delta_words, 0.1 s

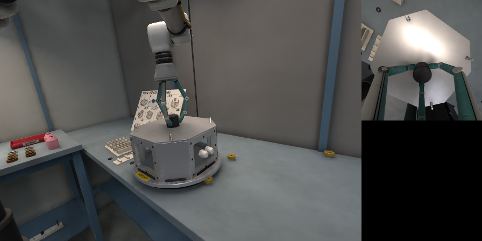R -47 149 593, 2 100 -1, 72 -2 -69, 39, tips 0 -25 199, 23 13 199, -24 14 199. Base. Camera 328, -3 25 97, 99 10 0

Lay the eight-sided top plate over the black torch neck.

R right 2 up 2 away 1 tipaway 0 close 15t500535488i452471473m548473475 B500500500
